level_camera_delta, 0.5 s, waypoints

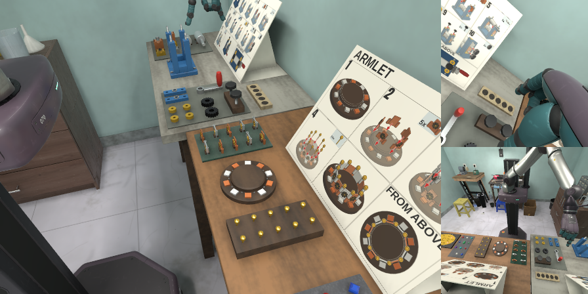R -59 261 900, 0 100 0, 97 0 25, 63, tips 15 -8 124, 15 97 126, 6 44 74, -10 40 66, -22 39 60. Base. Camera 525, -4 64 77, 100 7 0

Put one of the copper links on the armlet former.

R505512354500491500482t500516500i500492499m500500501r500501500l501500500 B500500500
